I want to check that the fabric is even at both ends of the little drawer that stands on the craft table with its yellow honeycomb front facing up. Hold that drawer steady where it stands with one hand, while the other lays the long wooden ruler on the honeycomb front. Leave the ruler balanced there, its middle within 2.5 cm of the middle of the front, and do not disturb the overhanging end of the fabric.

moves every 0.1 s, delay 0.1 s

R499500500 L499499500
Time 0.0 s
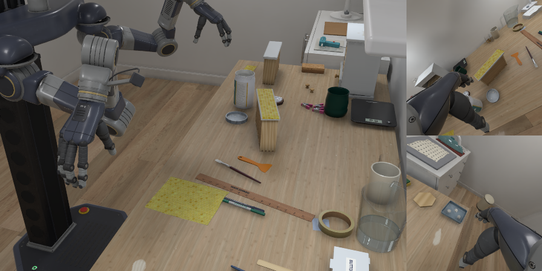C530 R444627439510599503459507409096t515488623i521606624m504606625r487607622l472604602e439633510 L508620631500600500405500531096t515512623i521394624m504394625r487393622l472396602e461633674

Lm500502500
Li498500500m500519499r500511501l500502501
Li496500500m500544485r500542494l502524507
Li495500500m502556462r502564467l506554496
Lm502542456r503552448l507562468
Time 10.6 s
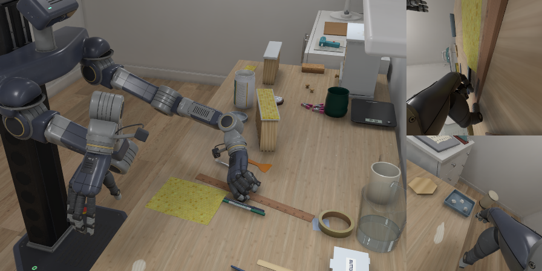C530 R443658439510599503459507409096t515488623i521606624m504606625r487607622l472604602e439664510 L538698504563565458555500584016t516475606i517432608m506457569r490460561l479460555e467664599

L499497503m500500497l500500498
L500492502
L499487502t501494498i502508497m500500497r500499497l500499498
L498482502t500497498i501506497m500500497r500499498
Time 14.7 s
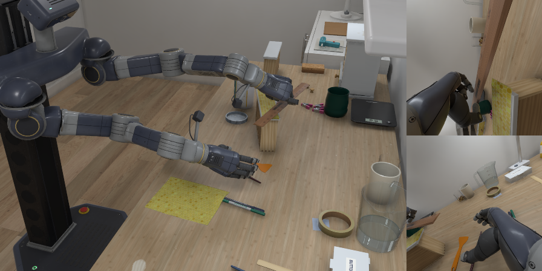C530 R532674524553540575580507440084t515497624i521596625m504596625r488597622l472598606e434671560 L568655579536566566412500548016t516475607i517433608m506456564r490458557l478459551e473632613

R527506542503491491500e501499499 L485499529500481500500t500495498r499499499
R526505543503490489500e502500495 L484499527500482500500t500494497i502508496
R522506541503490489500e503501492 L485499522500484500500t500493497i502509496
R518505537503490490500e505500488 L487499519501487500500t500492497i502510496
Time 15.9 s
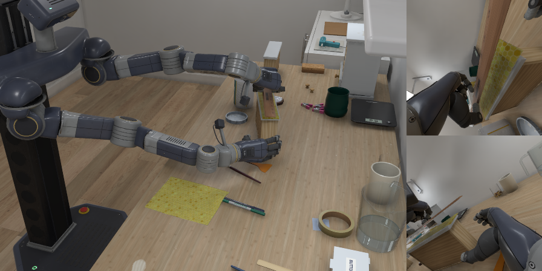C530 R550678556539521590592487463084t515497624i521596625m504596625r488597622l472598606e436670555 L557654598505566575400500507016t516475607i518432608m506455564r490457557l478458551e473631615

R498498499
hold
hold
hold
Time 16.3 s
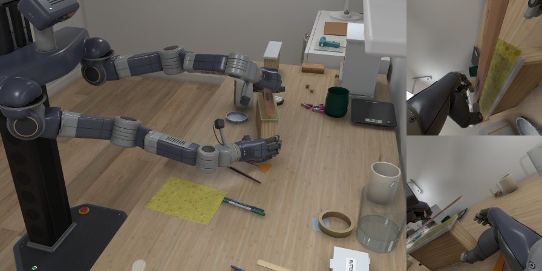C530 R549677556539521590592487463084t515497624i521596625m504596625r488597622l472598606e436670555 L557654598505566575400500507016t516475607i518432608m506456564r490457557l478458551e473631615

R501501507
R504503515
R507504522 L498500500
R508504524
R508504522
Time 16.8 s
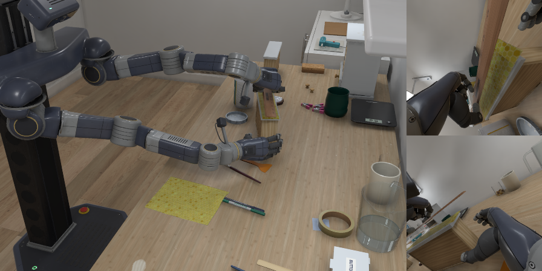C530 R552679561539521590592487463084t515497624i521596625m504596625r488597622l472598606e436670555 L557655598505566575400500507016t516475607i518432608m506456564r490457557l478458551e473631616

R507503519
R505502514
R502501510
R500500505
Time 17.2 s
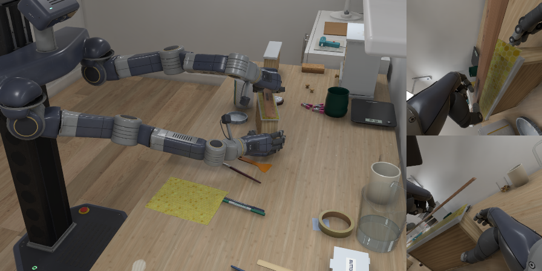C530 R556681570539521590592487463084t515497624i521596625m504596625r488597622l472598606e437669555 L557655598505566575400500507016t516475607i518432608m506456564r490457557l478458551e473631616

hold
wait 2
Rt500505500i500495500m500495500r500495500l500498501
hold
Rt500505500i500495500m500495500r500495500l500497501
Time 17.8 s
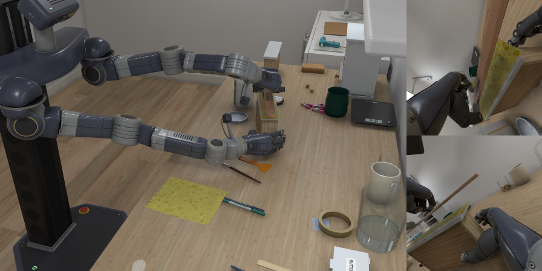C530 R556681571539521590592487463079t515500624i521593625m504594625r488594622l472597606e437669555 L557655598505566575400500507016t516475607i518432608m506456564r490457557l478458551e473631616

Rt500505500i500495500m500495500r500495500l501496502
Rt500505500i500495500m500495500r500495500
Rt500505500i500495500m500495500r500495500l500493502
Rt500505500i500495500m500495500r500495500l500491501
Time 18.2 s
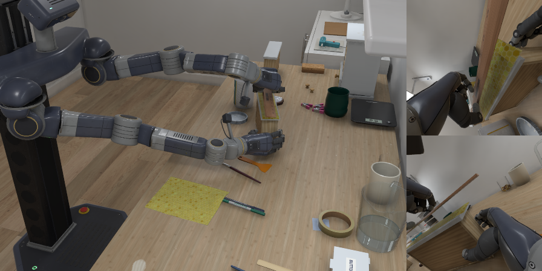C530 R556681571539521590592487463068t515505624i521588625m504589625r488589622l472593608e437669555 L557655598505566575400500507016t516475607i518432608m506456564r490457557l478458551e473631616

Rt500504500i500495500m500495500r500495500
Rt500504500i500495500m500495500r500495500l500495500
Rt500504500i501500500m500495500r500495500l500494500
Rt500504500i500501500m500495500r500495500l500494500
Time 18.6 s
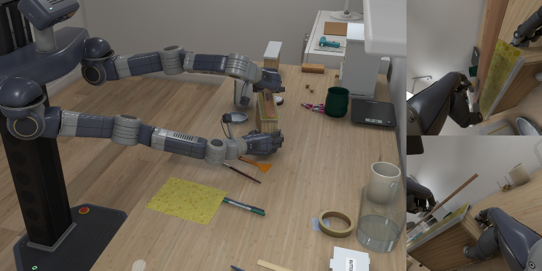C530 R556681571539521590592487463057t515510624i521582625m504583625r488583622l472584609e437669555 L557655598505566575400500507016t516475607i518432608m506456564r490457557l478458551e473631616

Rt500504500i500502500m500495500r500495500l500494500
Rt500502500i500498500m499500500r500499500l500499500
Rt500506500i500496500
Rm500501500r500499500
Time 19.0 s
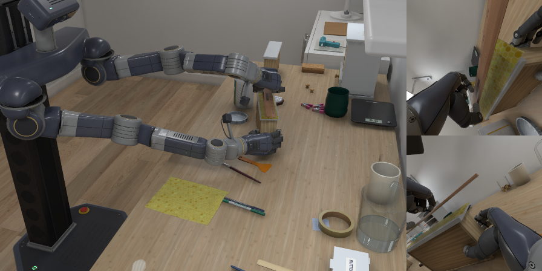C530 R556681571539521590592487463054t515511624i521582625m504579626r488580622l472577609e437669555 L557655598505566575400500507016t516475607i518432608m506456564r490457557l478458551e473631616

Rt500507500i500497500m501498500r500499500l500499500
Ri500497500
L499501500
L499505499500499500500
L499509499
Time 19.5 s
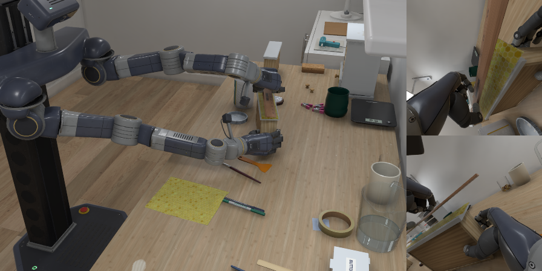C530 R556681571539521590592487463052t515513625i521580625m504579626r487580622l472577609e437669554 L557655598505566575400500507016t516475607i518432608m506456564r490457557l478458551e473631616

Rm499499499 L499511499500499500500
L499511500
L499510499
L499509500
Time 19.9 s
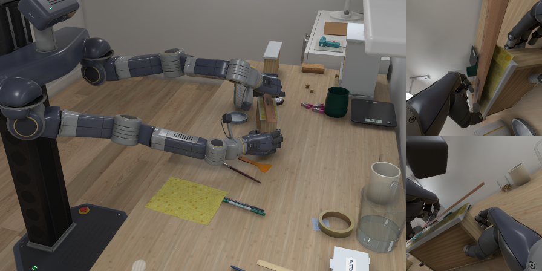C530 R556681571539521590592487463052t515513625i521580625m504579625r487580622l472577609e437669554 L558660597504566575400500505016t516475607i518432608m506456564r490457557l478458551e474634615

L499507500
L499503500
L498500500500499500500
hold
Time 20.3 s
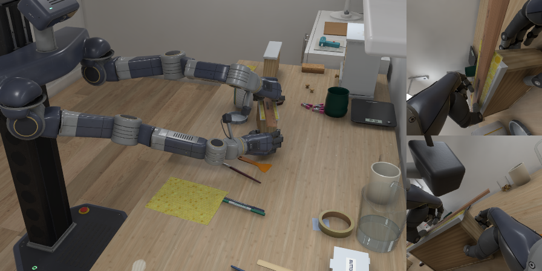C530 R556681571539521590592487463052t515513625i521580625m503579625r487580622l472577609e437669554 L558663597504566575400500505016t516475607i518432608m506456564r490457557l478458551e474635615

hold
Lt501498499i501505498
Lt500499500i500502500
Lt500501500i500499500
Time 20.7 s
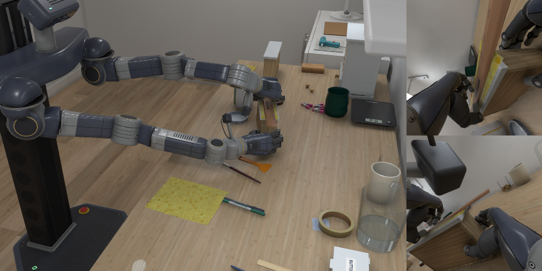C530 R556681571539521590592487463052t515513625i521580625m503579625r487580622l472577609e437669554 L558663597503566575400500504016t516475607i518432608m506456564r490457557l478458551e474635614

Lt500502500i500498500
Lt500504500i500496500
Lt499505500i499495500
Lt499507500i499489500m500501505r500500503l500501501
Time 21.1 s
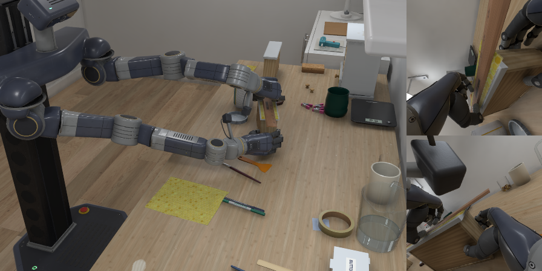C530 R556681571539521590592487463052t515513625i521580625m503579625r487580622l472577609e437669554 L558663597503566575400500504020t516478607i517430608m506456564r490457557l478458551e474635614

Lt499505500i498490499m500501507r500502506l501502505
Lt500503500i498491499m500501507r500501504l500501504
Li499498500m500500506r500503504l500501503
Li500502500r500502504l500500502
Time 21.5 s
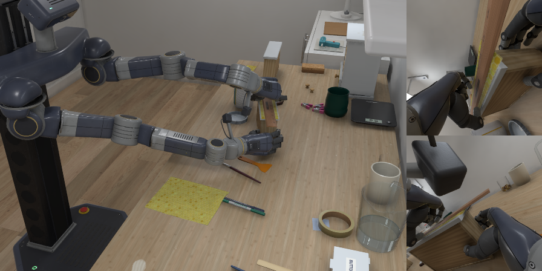C530 R556681571539521590592487463052t515513625i521580625m503579625r487580622l472577609e437669554 L558663597503566575400499504031t515484607i516419607m506457571r490458562l478460555e474635614

hold
Li500503500l500500502
Lm500500501r500499501
Li500501500l500500502
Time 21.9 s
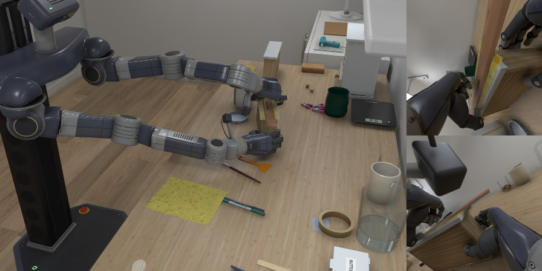C530 R556681571539521590592487463052t515513625i521580625m503579625r487580622l472577609e437669554 L558663597503566575400499504029t515484607i516423608m506457574r490460565l478460558e474635614

L498494500
L498487500l501500501
L496479500
L494475500500501500500l501501501e497486499
L487474502500505500500e500483520
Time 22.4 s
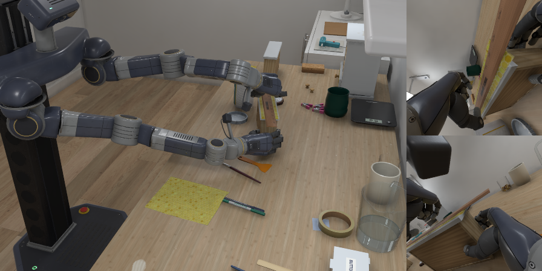C530 R556681571539521590592487463052t515513625i521580625m503579625r487580622l472577609e437669554 L558658597503566575400500504029t515484607i516423608m506457574r490460566l479460559e473633614

L479476504500508500500
R499499500 L472479506500511500500
L466481507500513500500
L463482508500513500500
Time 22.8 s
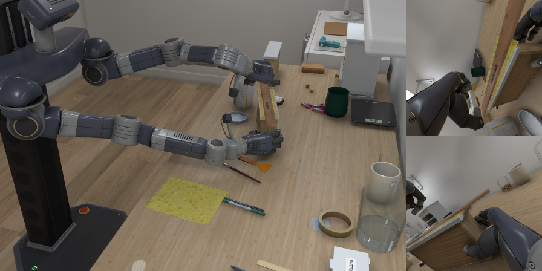C530 R556681571539521590592487463052t515513625i521580625m503579625r487580622l472577609e437669554 L550648599512566574401500516029t515484607i516423608m506457574r490460566l479461560e474626628

L462482507500513500500
L465483506500513501500e494500533
L471486506500511501500e497508524
L481491504500506500500e499509513
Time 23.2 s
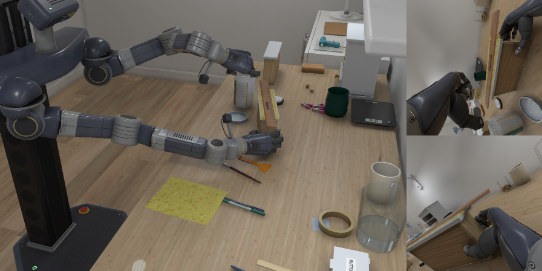C530 R556681571539521590592487463052t515513625i521580625m503579625r487580622l472577609e437669554 L534639602529565570408500539029t515484607i516423608m506457574r490460566l479461560e471624649

L492496501500502500500
hold
hold
hold
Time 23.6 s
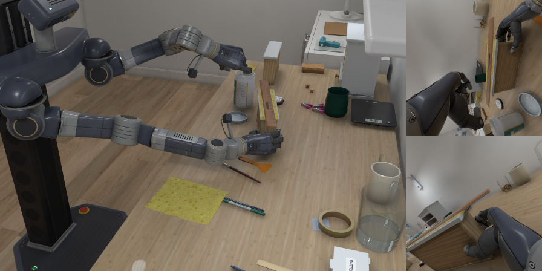C530 R556681571539521590592487463052t515513625i521580625m503579625r487580622l472577609e437669554 L531638603532565569409500542029t515484607i516423608m506457574r490460566l479461560e471625651

L498499500
Rt501504500i500498500
Rt500501500i500499500m500499500r500499500
Rt500499500i500501500m500501500r500501500l500501500
Rt500498500i500503500m500503500r500503500l500503500
Rt500497500i500504500m500504500r500504500l500504500
Rt500495500i500505500m500505500r500506500l500506500
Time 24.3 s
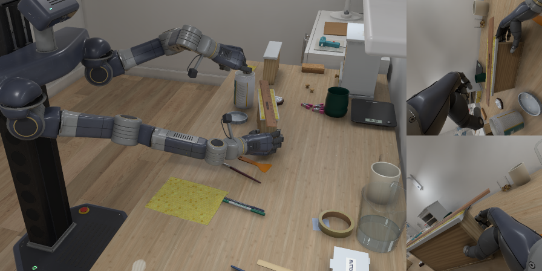C530 R556681571539521590592487463057t515510625i521583625m503582625r487583622l472579609e437669554 L531638603532565569409500542029t515484607i516423608m506457574r490460566l479461560e471625651

Rt500488500i500512500m500513500r500512500l500514499
Rt500484499i500514500m500517500r500515500l500517496
Ri500513500r500513500
Rl500507497
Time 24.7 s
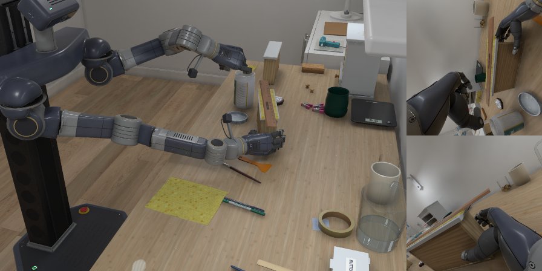C530 R556681571539521590592487463087t515496624i521598626m503598625r487598622l473595607e437669554 L531638603532565569409500542029t515484607i516423608m506457574r490460566l479461560e471625651

Rt500498500
Rm501501500
Rl500502499
hold
R498499498
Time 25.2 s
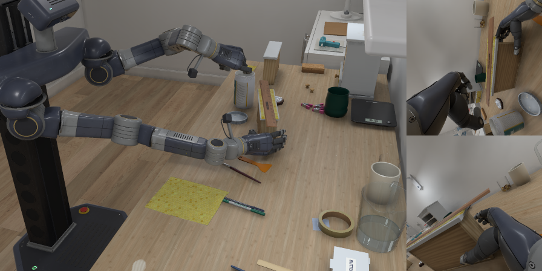C530 R556681571539521590592487463092t515493624i521600626m504600625r487600622l472600605e437669554 L531638603532565569409500542029t515484607i516423608m506457574r490460566l479461560e471625651

R496499493
R493499487
R490498480
R487498474
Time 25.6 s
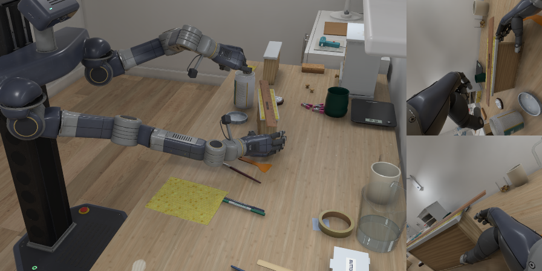C530 R555681569539521590592487463092t515494624i521600626m504600625r487601622l472600605e437670555 L531638603532565569409500542029t515484607i516423608m506457574r490460566l479461560e471625651

R484497467e500503497
R480496463e500503497
R477493460e500505495
R475493460e501506493
